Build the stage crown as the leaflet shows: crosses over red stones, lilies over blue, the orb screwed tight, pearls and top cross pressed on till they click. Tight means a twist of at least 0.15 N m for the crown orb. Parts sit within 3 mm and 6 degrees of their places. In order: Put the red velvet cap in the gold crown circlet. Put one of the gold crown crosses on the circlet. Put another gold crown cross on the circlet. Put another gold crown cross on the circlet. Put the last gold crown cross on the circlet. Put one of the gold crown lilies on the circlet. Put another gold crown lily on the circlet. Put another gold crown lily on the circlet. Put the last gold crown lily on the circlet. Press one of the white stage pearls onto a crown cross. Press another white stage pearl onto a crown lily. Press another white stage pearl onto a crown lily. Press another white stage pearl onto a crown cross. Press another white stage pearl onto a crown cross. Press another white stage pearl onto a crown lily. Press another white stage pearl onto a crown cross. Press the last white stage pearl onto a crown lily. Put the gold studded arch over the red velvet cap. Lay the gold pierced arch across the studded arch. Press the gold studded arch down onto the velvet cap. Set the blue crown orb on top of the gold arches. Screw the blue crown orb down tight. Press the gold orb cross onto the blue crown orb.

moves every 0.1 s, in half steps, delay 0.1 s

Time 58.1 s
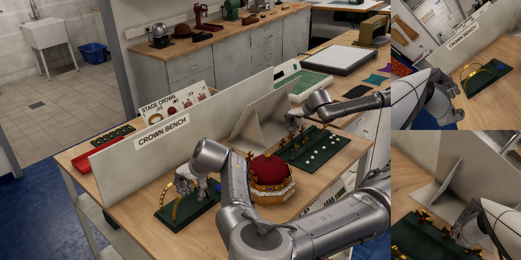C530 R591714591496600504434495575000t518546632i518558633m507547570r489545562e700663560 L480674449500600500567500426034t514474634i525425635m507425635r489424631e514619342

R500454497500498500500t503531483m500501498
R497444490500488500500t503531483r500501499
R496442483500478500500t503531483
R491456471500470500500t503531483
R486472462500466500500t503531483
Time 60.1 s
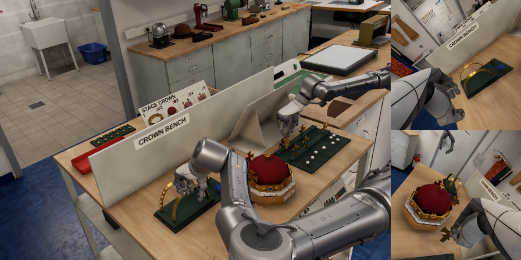C530 R575692551493600498404493473000t518546632i518558633m507548568r489546560e691645565 L480674449500600499567500426034t514474634i525425635m507425635r489424631e514619342

R484486453498466501500t503531483
R482486455498466501500t503531483
R484486456500466500500t503531483e453496501
R485488458500468500500t503531483e452496499
R486492465500472500500t503531483e456502498
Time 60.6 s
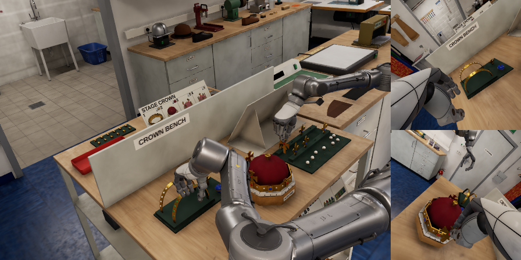C530 R570689538494600496418493443000t518546632i518558633m507548568r489546560e680644566 L480674449500600499567500426034t514474634i525425635m507425635r489424631e514619342

R490506479499482498500t503531483e469510498
R495518491499490498500t503531483e479514497
R500514497t502531483e490510498
R502504499t502531483e494502500
Rt502531483
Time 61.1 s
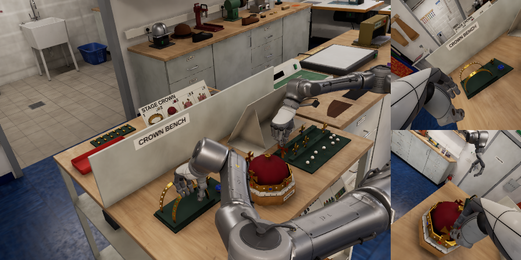C530 R567692534495600495426493433000t518546632i518558633m507548568r489546560e674646565 L480674449500600500567500426034t514474634i525425635m507425635r489424631e514619342

Rt502531483
Rt502531483
Rt502531483
R504498502t502531483
Rt502531483
Rt502530483i507468480
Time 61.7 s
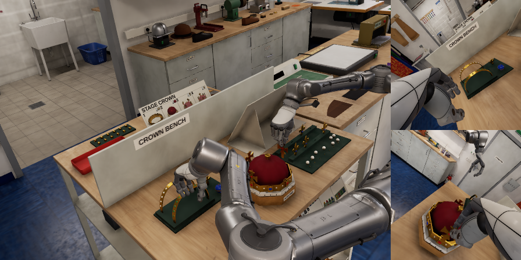C530 R567692535495600495426493433000t518546632i518558633m507548568r489546560e674645565 L480674449500600500567500426034t514474634i525425635m507425635r489424631e514619342

Rt502530483
Rt502530483
Rt502531483
R503500500497500503500t502530483
R500504500494498505500t502530483
R498506501491496505500t502530483
R498508501t502530483
R500508500498500501500t502530483
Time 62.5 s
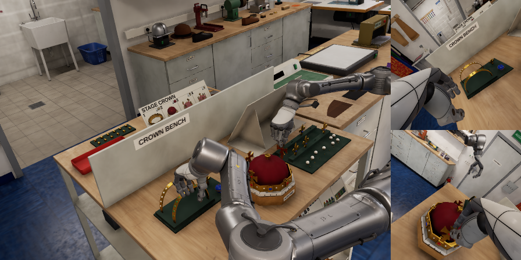C530 R566692534492599491427488433000t518546632i518558633m507548568r489546560e674648565 L480674449500600500567500426034t514474634i525425635m507425635r489424631e514619342

R499506498t502530483
R500504497t502530483
R502506499t502530483
R504508499t502530483
R506508500t502530483
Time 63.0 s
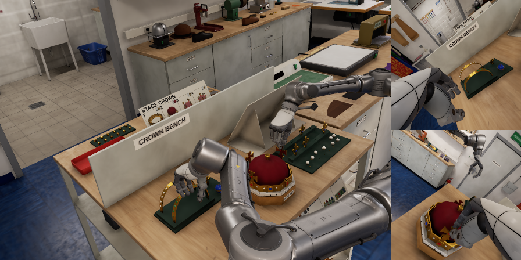C530 R566695534492599490427487433000t518546632i518558633m507548568r489546560e673649565 L480674449500600500567500426034t514474634i525425635m507425635r489424631e514619342

R504508499t502530483
R503508500t502530483
R503508500t502530483
R503508500t502530484
R504508499t502530484
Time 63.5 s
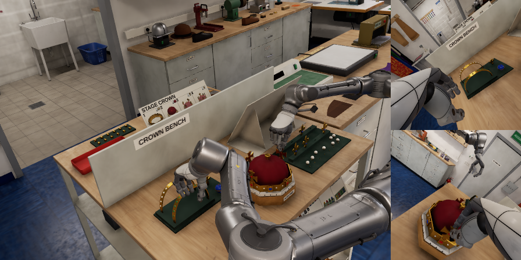C530 R566697535492599490427487433000t518546632i518558633m507548568r489546560e674651564 L480674449500600500567500426034t514474634i525425635m507425635r489424631e514619342

R504508499t502530484
R503506500t502530484
R503502500t502530483
Rt502530483
Rt502530484
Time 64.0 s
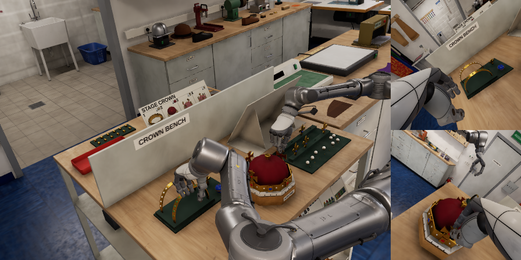C530 R566700535492599490427487433000t518546632i518558633m507548568r489546560e674652564 L480674449500600500567500426034t514474634i525425635m507425635r489424631e514619342

Rt502530484
Rt500521491i504478489
Rt500505498i501494498
Rt500500499i499500500
Rt500500499i499500500
Rt500500499i500501500
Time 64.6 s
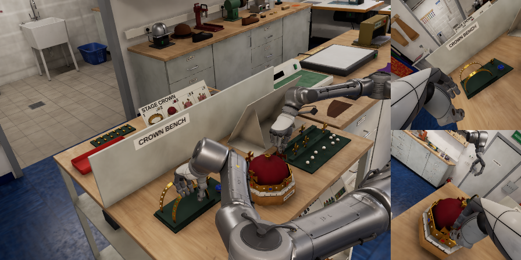C530 R566700535492599490427487433000t518544632i518559634m507548568r489546560e674652564 L480674449500600500567500426034t514474634i525425635m507425635r489424631e514619342

hold
hold
Ri500500499
hold
hold
Rt499495502i499504501m499499513r500497511
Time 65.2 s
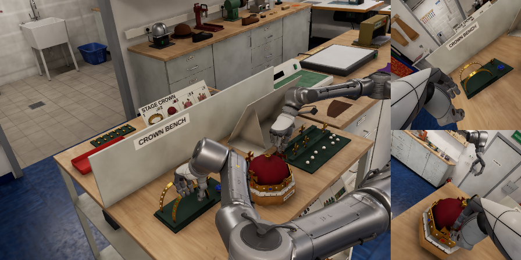C530 R566700535492599490427487433000t518543632i518561633m507548567r489546560e674652564 L480674449500600500567500426034t514474634i525425635m507425635r489424631e514619342

Rt499501500i500498500m499499511r500497509
Rt500510497i501490497m500500504r500499504
Rt501514495i502486495m500500497r500500497
R502484499t498491503i499507503m500500502r500500503
R502460499t498489503i499509503m500500502
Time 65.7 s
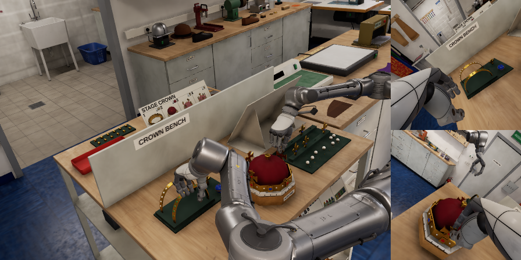C530 R566700535492599490427488433000t518544632i518559633m507547575r489544567e674652564 L480674449500600500567500426034t514474634i525425635m507425635r489424631e514619342

R505446503500508500500t497487503i498510503m500500502
R508450509499520498500t499495500i499503500m500500502
R508464519499530498500t500500499
R509484526502534499500i500499499e527480503
R513502531502536499500m500500501e531486502
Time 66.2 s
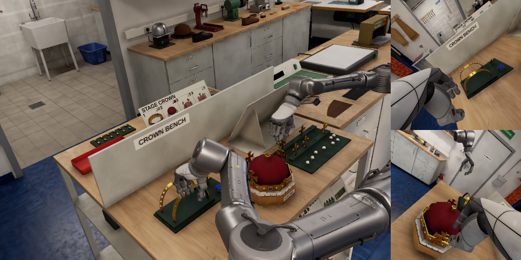C530 R567688538492599491417488446007t516533634i516567635m507547580r489544571e677646565 L480674449500600500567500426034t514474634i525425635m507425635r489424631e514619342

R513512534500538500500t500501500
R514514535500538500500
R516514537502538499500
R514514535502538499500
R514514535502538499500
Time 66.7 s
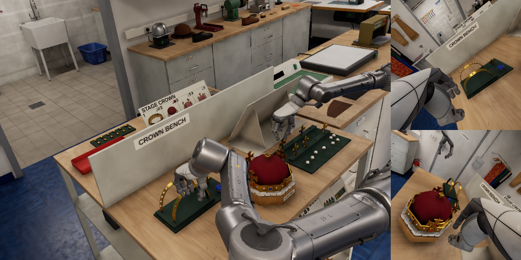C530 R569692548491599495403490479006t516535634i517567635m507547580r489544571e685645566 L480674449500600500567500426034t514474634i525425635m507425635r489424631e514619342

R511512535502538499500
R511514535502538499500
R511514535502536499500
R513514536502536499500
R513514536502538499500
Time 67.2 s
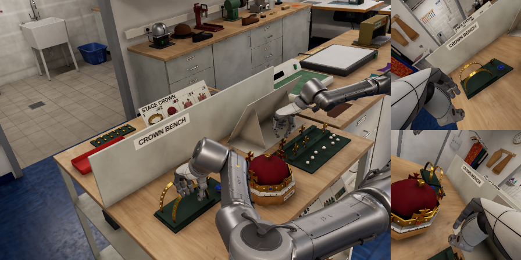C530 R572696558491600499401492514006t516535634i517567635m507547580r489544571e690650565 L480674449500600500567500426034t514474634i525425635m507425635r489424631e514619342

R514514535500538497500
R511514535500538497500
R511514535503538497500
R511512535503538497500
R513512536502538499500
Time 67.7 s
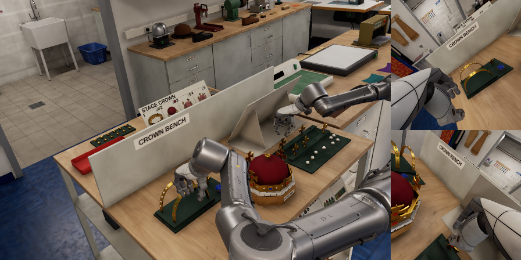C530 R575700568493600502413493548006t516535634i517567635m507547580r489544571e690656564 L480674449500600500567500426034t514474634i525425635m507425635r489424631e514619342

R511514535502536499500
R510512531500532497500
R508514522500526497500
R507516515503520497500
R505514506502512499500e489506499
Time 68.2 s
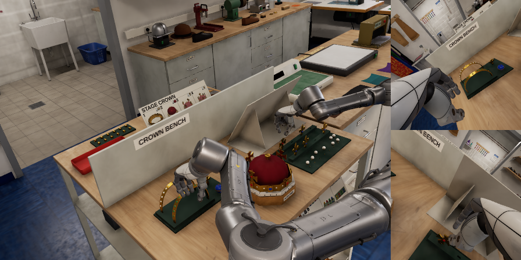C530 R577704576496600503431495572006t516535634i517567635m507547580r489544571e687660563 L480674449500600500567500426034t514474634i525425635m507425635r489424631e514619342

hold
R503500500
hold
hold
R503520500t500499500
R503538500t500507498i501493498m500500499r500500499
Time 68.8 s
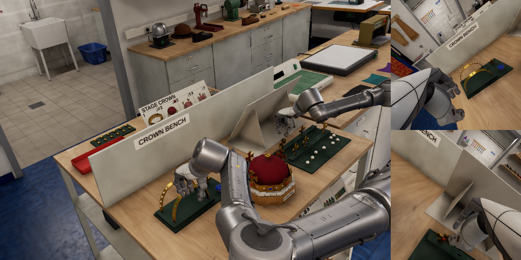C530 R577705577496600504433494574006t516535634i517567635m507547580r489544571e686661563 L480674449500600500567500426034t514474634i525425635m507425635r489424631e514619342

R503542500t500500501i500499500m499500500r501500500
R503532500t500504499i500497499r500500499
R504518499t501515495i502486495m500500497r500500498
Rt500501500i500501501m501500500r500500501
R502498499t500507498i501495498m500500499r500500499
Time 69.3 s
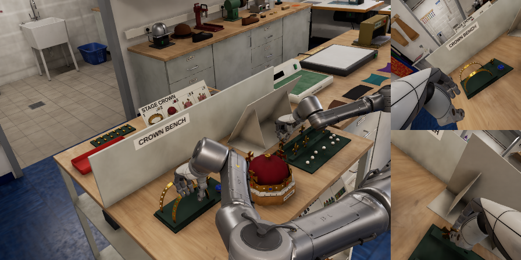C530 R577714577496600504433495574000t517543632i518558633m507547579r489544570e686666561 L480674449500600500567500426034t514474634i525425635m507425635r489424631e514619342

Rt500513495i502488495m500500497r500500497
Rt503527487i505474487
Rt503532483i506470483m500500497r500500497
Rt503532483m500500497r500500497
Rt503532482i506470482m500500497r500500497
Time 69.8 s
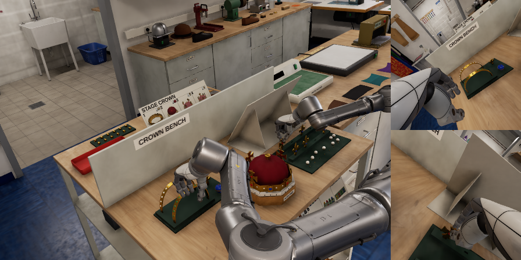C530 R577714577496600504433495574000t518545632i518557633m507547575r489544566e686667561 L480674449500600500567500426034t514474634i525425635m507425635r489424631e514619342

Rt503532483m500500497r500501497
Rt503532483m500500497r500501497
R503494500t503532483m500500497
R503476500t503531483m500500497r500501498
R503452497t503531483m500501497
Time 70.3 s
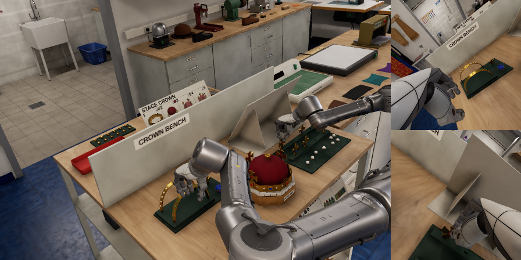C530 R577713577496600504433495574000t518545632i518558633m507548570r489545562e686666561 L480674449500600500567500426034t514474634i525425635m507425635r489424631e514619342

R502432496t503531483r500501499
R502418493t503531483r500501499e490450513
R500406484t503531483
R498404470t503531483
R494414450t503531483
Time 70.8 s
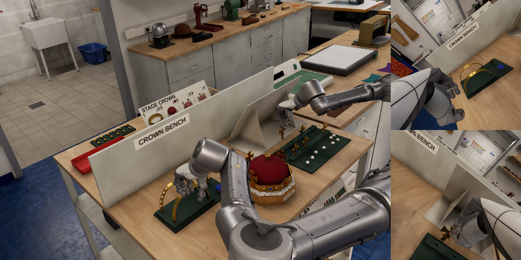C530 R577693574496600504433494574000t518545632i518558633m507549568r489546560e686656564 L480674449500600500567500426034t514474634i525425635m507425635r489424631e514619342

R490426433t503531483
R487446417500500500500t503531483
R486464407t503531483
R485480400t503531483e439496497
R484492398502500499500t503531483e431500493
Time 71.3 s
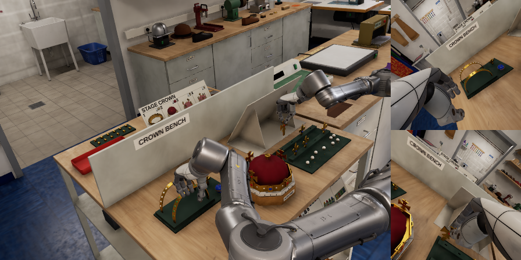C530 R574678554495600504433493574000t518545632i518558633m507549568r489546560e676650565 L480674449500600499567500426034t514474634i525425635m507425635r489424631e514619342

R484496398t503531483e428506490
R483496397t503531483e422502485
R484496395t503531483e424470488
R485498397t503531483e423438487
R487496398500500500500t503531483e422420483
